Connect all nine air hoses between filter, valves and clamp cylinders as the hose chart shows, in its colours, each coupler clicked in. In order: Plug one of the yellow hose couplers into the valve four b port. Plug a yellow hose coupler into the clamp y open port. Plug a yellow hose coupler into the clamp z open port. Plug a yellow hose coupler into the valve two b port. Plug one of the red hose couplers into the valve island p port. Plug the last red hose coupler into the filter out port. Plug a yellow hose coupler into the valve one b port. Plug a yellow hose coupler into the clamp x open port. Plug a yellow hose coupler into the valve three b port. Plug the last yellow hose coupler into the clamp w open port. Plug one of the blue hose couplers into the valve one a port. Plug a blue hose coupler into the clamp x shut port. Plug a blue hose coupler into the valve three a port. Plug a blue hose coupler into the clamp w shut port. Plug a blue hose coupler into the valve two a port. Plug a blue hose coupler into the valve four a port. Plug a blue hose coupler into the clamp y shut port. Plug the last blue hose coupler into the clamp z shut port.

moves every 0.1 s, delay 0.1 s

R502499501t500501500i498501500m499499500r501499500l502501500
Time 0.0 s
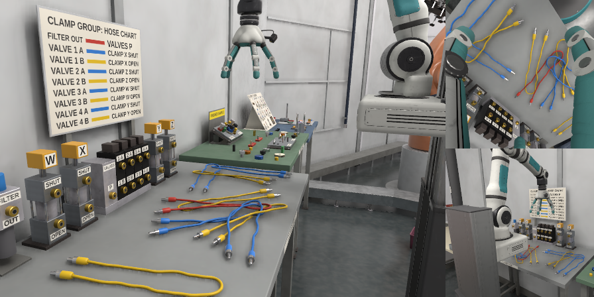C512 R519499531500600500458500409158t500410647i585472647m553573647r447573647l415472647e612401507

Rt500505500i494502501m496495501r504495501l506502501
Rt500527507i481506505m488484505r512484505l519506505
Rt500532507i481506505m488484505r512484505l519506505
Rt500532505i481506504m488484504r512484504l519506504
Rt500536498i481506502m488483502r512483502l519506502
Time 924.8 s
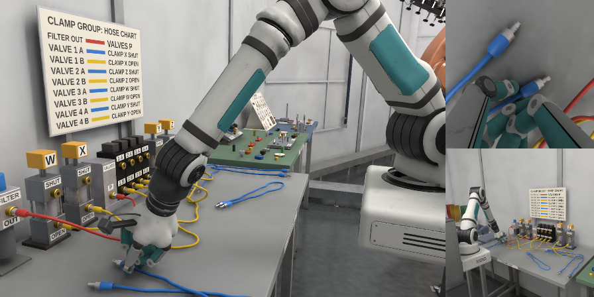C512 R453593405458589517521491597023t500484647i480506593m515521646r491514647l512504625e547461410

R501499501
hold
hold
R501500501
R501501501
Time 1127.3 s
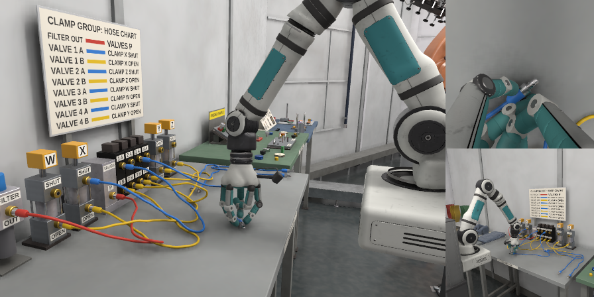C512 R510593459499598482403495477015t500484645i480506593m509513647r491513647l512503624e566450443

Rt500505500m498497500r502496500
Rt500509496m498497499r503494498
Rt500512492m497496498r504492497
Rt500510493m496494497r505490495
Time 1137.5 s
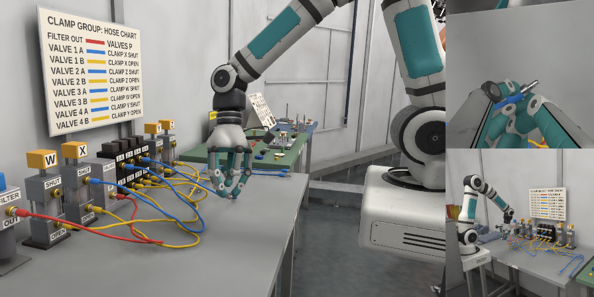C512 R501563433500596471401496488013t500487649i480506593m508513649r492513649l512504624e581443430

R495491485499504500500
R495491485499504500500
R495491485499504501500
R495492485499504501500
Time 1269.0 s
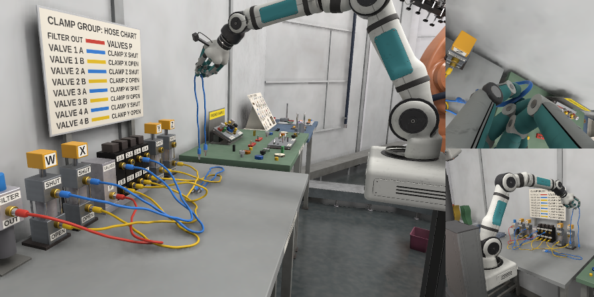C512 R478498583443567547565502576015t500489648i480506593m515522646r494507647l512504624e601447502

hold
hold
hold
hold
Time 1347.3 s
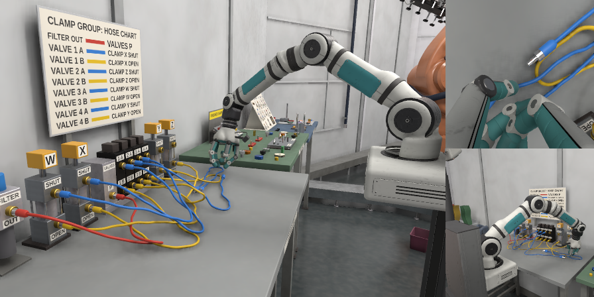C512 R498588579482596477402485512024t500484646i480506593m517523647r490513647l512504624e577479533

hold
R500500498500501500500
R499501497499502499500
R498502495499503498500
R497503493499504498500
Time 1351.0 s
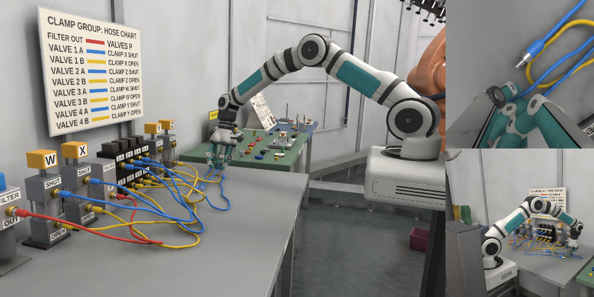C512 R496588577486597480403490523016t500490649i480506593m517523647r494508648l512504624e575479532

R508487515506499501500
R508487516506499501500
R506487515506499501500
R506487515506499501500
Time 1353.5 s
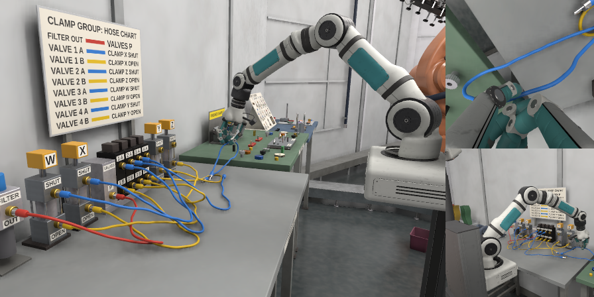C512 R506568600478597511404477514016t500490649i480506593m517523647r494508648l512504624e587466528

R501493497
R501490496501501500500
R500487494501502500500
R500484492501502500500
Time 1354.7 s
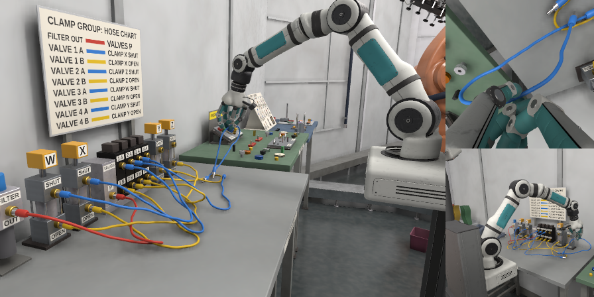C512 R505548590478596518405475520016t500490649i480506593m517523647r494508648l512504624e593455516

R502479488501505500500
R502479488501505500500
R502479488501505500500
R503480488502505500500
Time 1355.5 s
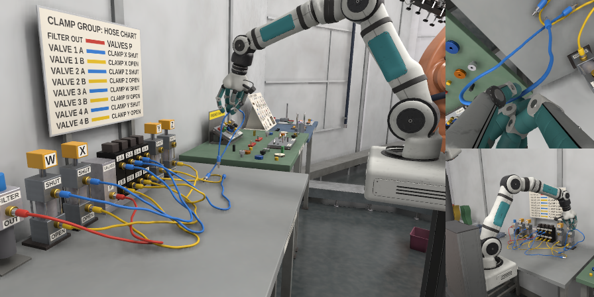C512 R507531581481595525409474533016t500490649i480506593m517523647r494508648l512504624e599449507

R502493496
R502494498500501500500
hold
hold
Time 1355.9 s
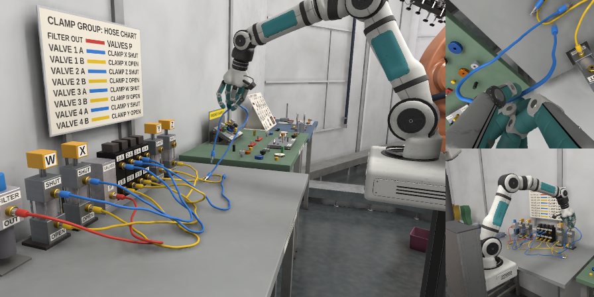C512 R507529579481595526410473535016t500490649i480506593m517523647r494508648l512504624e600448506

hold
hold
hold
hold
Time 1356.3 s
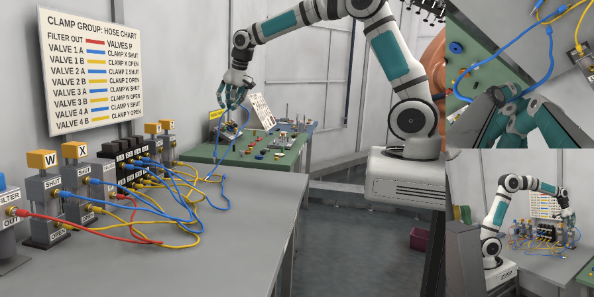C512 R507529579482595526410473535016t500490649i480506593m517523647r494508648l512504624e600448506

R502499500
hold
hold
hold
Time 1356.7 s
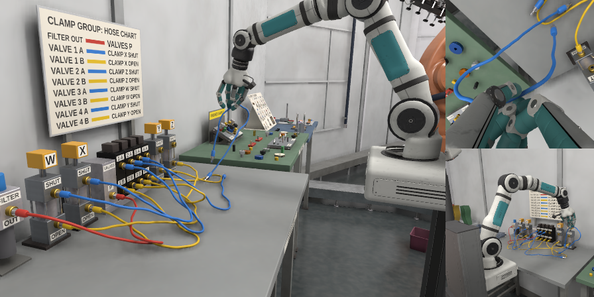C512 R507529579482595526410473535016t500490649i480506593m517523647r494508648l512504624e600448506

hold
hold
hold
hold
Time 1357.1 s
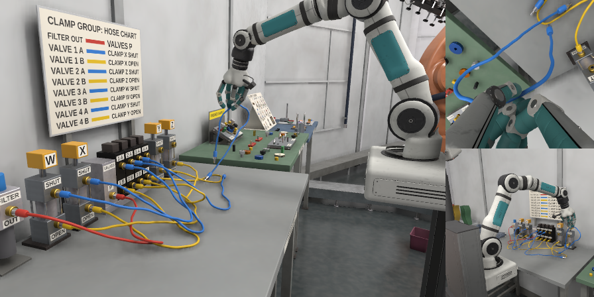C512 R507529579482595526410473535016t500490649i480506593m517523647r494508648l512504624e600448506

hold
hold
hold
hold
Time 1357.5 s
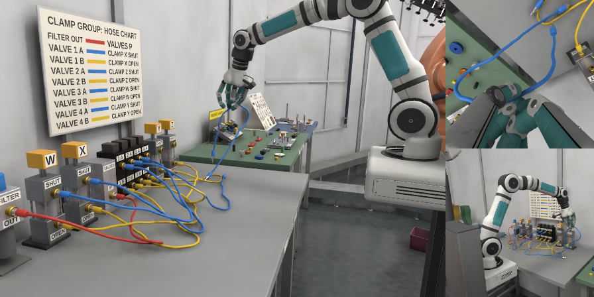C512 R507529579482595526410473535016t500490649i480506593m517523647r494508648l512504624e600448506

hold
hold
hold
hold
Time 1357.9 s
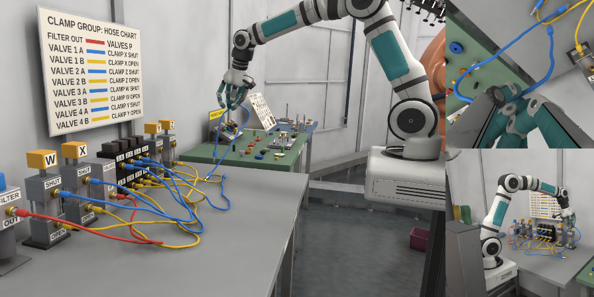C512 R507529579482595526410473535016t500490649i480506593m517523647r494508648l512504624e600448506

hold
hold
hold
hold
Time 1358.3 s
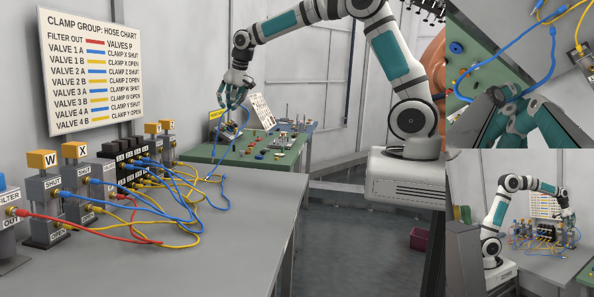C512 R507529579482595526410473535016t500490649i480506593m517523647r494508648l512504624e600448506

hold
hold
hold
hold
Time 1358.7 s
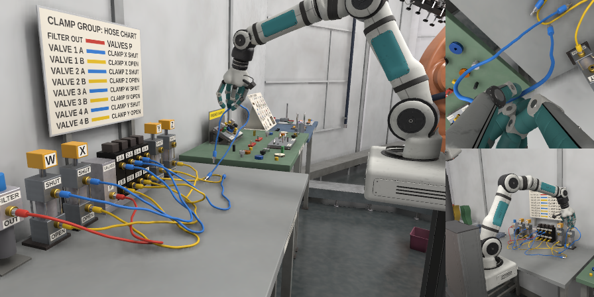C512 R507529579482595526410473535016t500490649i480506593m517523647r494508648l512504624e600448506

hold
hold
R501498500
R500497499500501501500
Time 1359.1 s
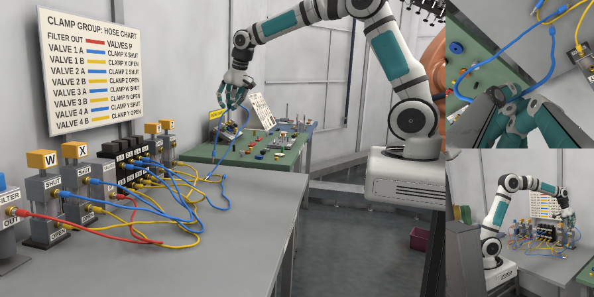C512 R507529579482595526410473535016t500490649i480506593m517523647r494508648l512504624e600448506

R500496498
R499495497500501501500
R498494496499502501500
R498493495499503501500
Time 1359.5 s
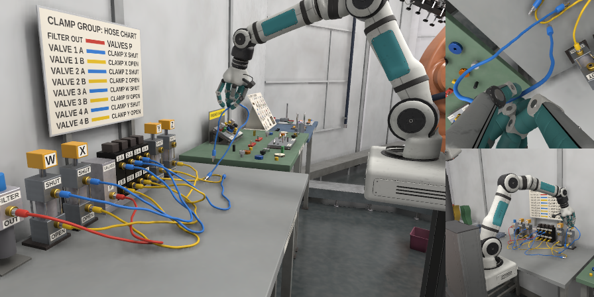C512 R506528579481595526411472536016t500490649i480506593m517523647r494508648l512504624e601448505

R497492494499503501500
R495490493499503501500
R494489492499504501500
R495488491499505502500
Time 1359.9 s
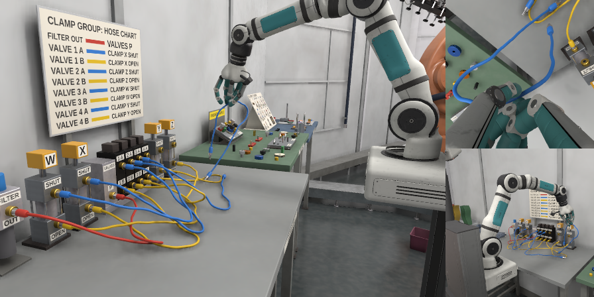C512 R504524576481595525414472541016t500490649i480506593m517523647r494508648l512504624e600448504

R494486490498505502500
R494485489498505502500
R493485489498506502500
R494484489498507502500
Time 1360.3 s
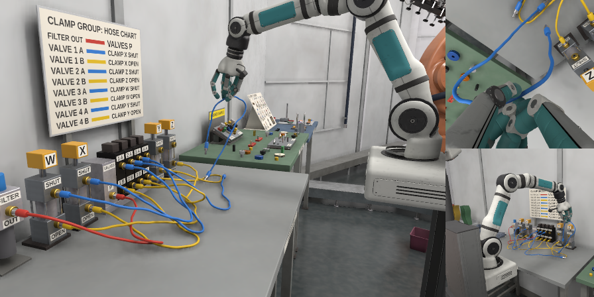C512 R500518571480595525418470549016t500490649i480506593m517523647r494508648l512504624e600447503

R494484489498507502500
R494484490498507502500
R494484490497508502500
R494485491497508502500
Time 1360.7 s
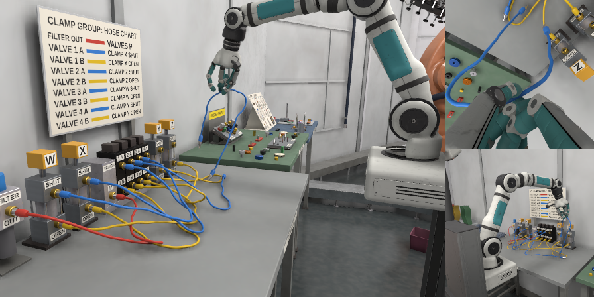C512 R497511566480595524425470559016t500490649i480506593m517523647r494508648l512504624e599448502

R494485491498508502500
R495485492498509503500
R495485492498509503500
R495485493498509502500
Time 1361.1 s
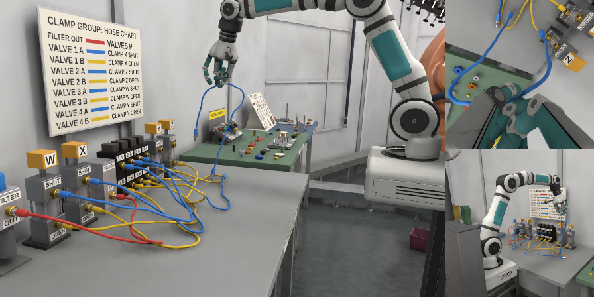C512 R494505562480595523435469569016t500490649i480506593m517523647r494508648l512504624e597448501

R496487494497508502500
R496488496498508502500
R497489496498507501500
R498491496498506501500
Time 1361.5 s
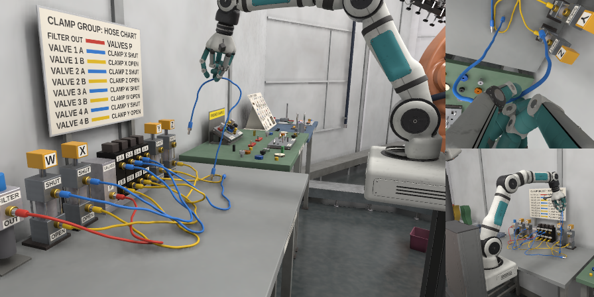C512 R491500560481595523445470578016t500490649i480506593m517523647r494508648l512504624e595449501

R498492497499506502500
R499493498499505501500
R500494498499504501500
R500495499499503501500
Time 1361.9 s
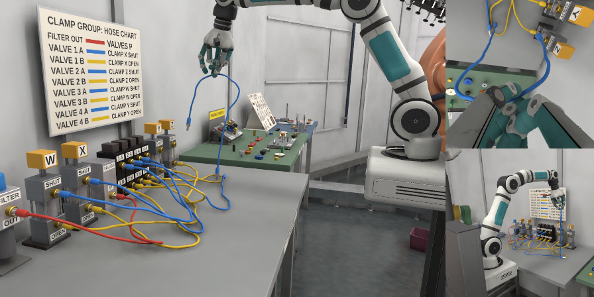C512 R490497558481596523452471583016t500490649i480506593m517523647r494508648l512504624e594450501

R500496499
hold
R501499500500501500500
R502498500
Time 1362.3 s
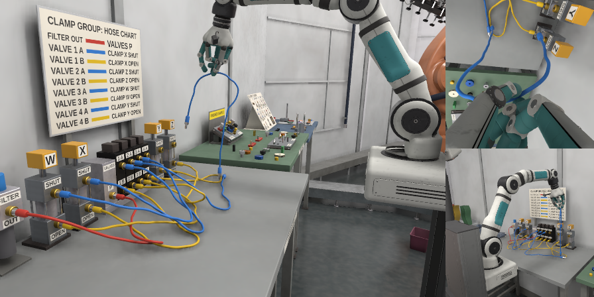C512 R490496558481596522454471584016t500490649i480506593m517523647r494508648l512504624e593450502

hold
hold
hold
hold
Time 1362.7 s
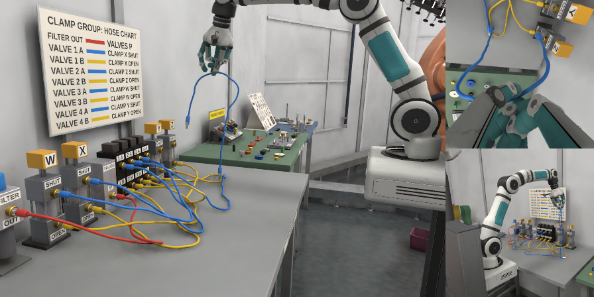C512 R490496558481596523454471584016t500490649i480506593m517523647r494508648l512504624e593450501

hold
hold
hold
hold
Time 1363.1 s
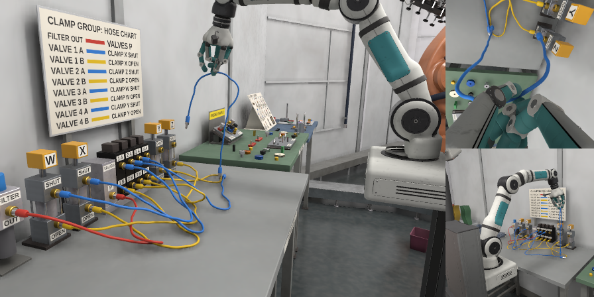C512 R490496558481596523454471584016t500490649i480506593m517523647r494508648l512504624e593450501

R501498501499500501500
R501496502499500502500
R502494502499501503500
R502493502499501503500
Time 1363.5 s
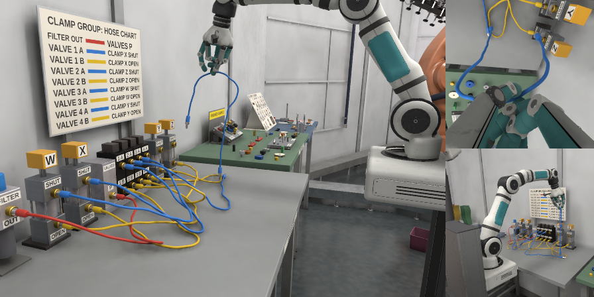C512 R489495558480595522455471585016t500490649i480506593m517523647r494508648l512504624e594450502

R502492503498501504500
R501492505498502504500
R502492506498504504500
R502492507497504504500
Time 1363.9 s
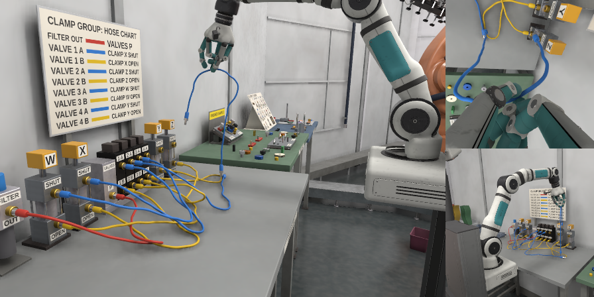C512 R489492559475595520459471587016t500490649i480506593m517523647r494508648l512504624e595449502

R502491508497505505500
R502491509497506505500
R502491510497506505500
R502492511497507505500
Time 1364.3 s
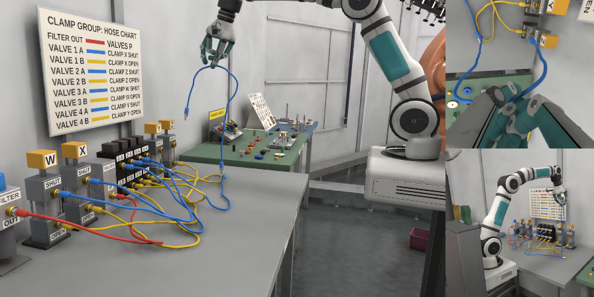C512 R489489563470594518469473591016t500490649i480506593m517523647r494508648l512504624e596449504

R502493512497508505500
R503494513497508504500
R503495514497509504500
R503497514496509503500
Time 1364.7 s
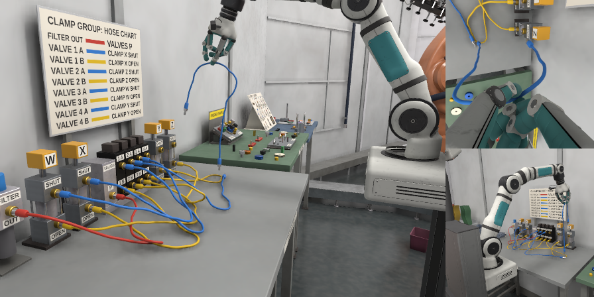C512 R490486568466593517482476595016t500490649i480506593m517523647r494508648l512504624e596450506

R503499514496509503500
R503500514497510503500
R503500514498510502500
R503499514498510502500
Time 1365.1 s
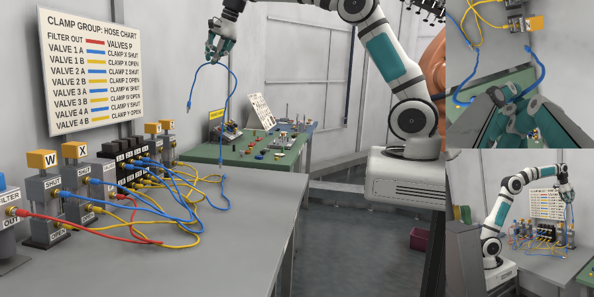C512 R490486574465592517497480598016t500490649i480506593m517523647r494508648l512504624e595451509

R503500514497510503500
R503500514497510503500
R502501514498510503500
R502501514498510503500
